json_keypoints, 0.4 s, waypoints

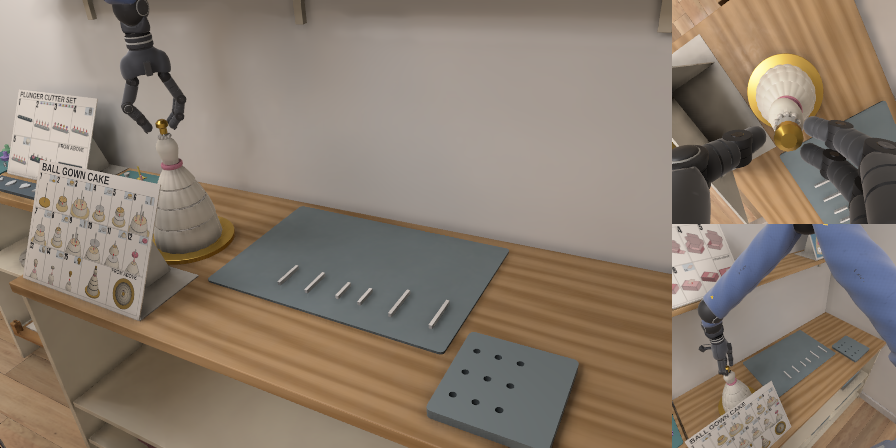R 791 11 336, 0 0 -100, 83 -56 0, 36, tips 0 -30 176, 15 29 178, -15 29 178. Base. Camera -150 -1113 788, 72 49 -49, 52 -85 -10
{"arm": {"points": [790.6, 10.7, 455.6, 767.8, 27.0, 335.6, 814.3, -4.6, 335.6], "thumb": [0.0, -30.0, 176.4], "index": [15.2, 29.0, 177.5], "middle": [-15.2, 28.5, 178.0]}, "base": [0.0, 0.0, 0.000]}

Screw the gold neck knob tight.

{"arm": {"points": [789.6, 12.4, 455.6, 766.9, 28.8, 335.6, 813.2, -3.0, 335.6], "thumb": [0.0, -29.1, 176.0], "index": [15.2, 29.7, 177.5], "middle": [-15.2, 28.5, 178.1]}}
